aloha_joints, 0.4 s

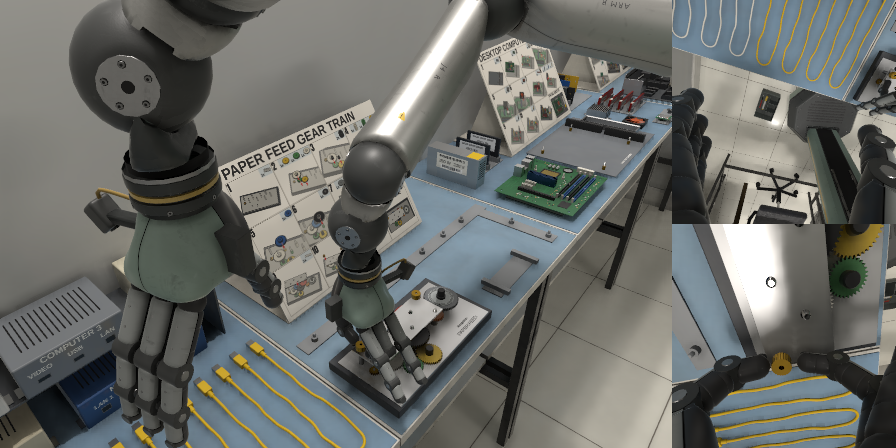R joints 106 -8 -124 88 -54 17 28, 479 79 855, 0 0 -100, -93 37 0, 21, tips 0 -20 129, 23 99 132, 0 18 131, -23 103 129. L joints -18 145 18 113 -56 42 -125, 474 341 1119, 0 0 -100, 0 -100 0, 126, tips 0 76 145, 23 -74 147, 0 -74 147, -23 -74 147. Torso joints 723. Base. Camera 233 533 1426, 44 -71 -55, -87 -49 -5
[-0.311, 2.536, 0.322, 1.969, -0.975, 0.741, -2.181, 1.00, 0.000, 0.076, 0.145, 0.023, -0.074, 0.147, 0.000, -0.074, 0.147, -0.023, -0.074, 0.147, 1.847, -0.148, -2.173, 1.531, -0.934, 0.296, 0.496, 0.16, 0.000, -0.020, 0.129, 0.023, 0.099, 0.132, 0.000, 0.018, 0.131, -0.023, 0.103, 0.129, 0.723, 0.000, 0.000, 0.000]

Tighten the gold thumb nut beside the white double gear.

[-0.313, 2.535, 0.322, 1.970, -0.974, 0.738, -2.180, 1.00, 0.000, 0.076, 0.145, 0.023, -0.074, 0.147, 0.000, -0.074, 0.147, -0.023, -0.074, 0.147, 1.857, -0.153, -2.191, 1.530, -0.914, 0.310, 0.242, 0.17, 0.000, -0.021, 0.129, 0.023, 0.103, 0.129, 0.000, 0.017, 0.131, -0.023, 0.103, 0.129, 0.725, 0.000, 0.000, 0.000]
